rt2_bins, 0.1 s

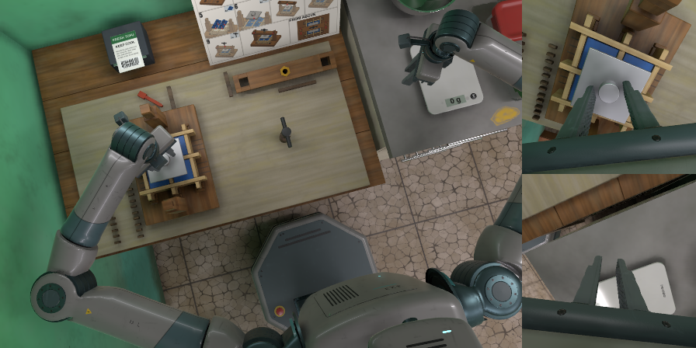R 593 -338 165, 0 0 -100, 84 -54 0, 24. L 575 368 129, 0 0 -100, 47 -88 0, 46. Base. Camera 358 157 1199, 9 -3 -100, -29 -96 0

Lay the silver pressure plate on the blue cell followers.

0 128 128 128 128 128 128 207 128 128 128 128 128 128 164 128 128 128
